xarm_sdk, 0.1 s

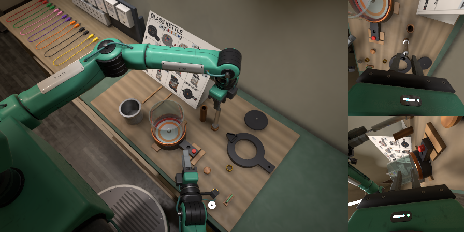R 440 -152 117, 68 72 -15, -23 1 -97, 24. L 658 -144 210, -1 0 -100, 100 0 -1, 31. Base. Camera 217 -350 916, 35 37 -86, 65 -75 -6
right.set_servo_cartesian([439.8, -152.5, 116.6, -99.0, 10.1, -45.0])
right.set_gripper_position(189)
left.set_servo_cartesian([658.4, -143.6, 210.3, -179.6, -0.2, 90.2])
left.set_gripper_position(238)
base.move(0.0, 0.0, 0.0)

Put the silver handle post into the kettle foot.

right.set_servo_cartesian([452.6, -169.8, 111.8, -105.6, 16.5, -46.1])
right.set_gripper_position(212)
left.set_servo_cartesian([657.8, -143.5, 199.2, -179.5, -0.3, 90.2])
left.set_gripper_position(261)
base.move(0.1, 0.0, 0.0)
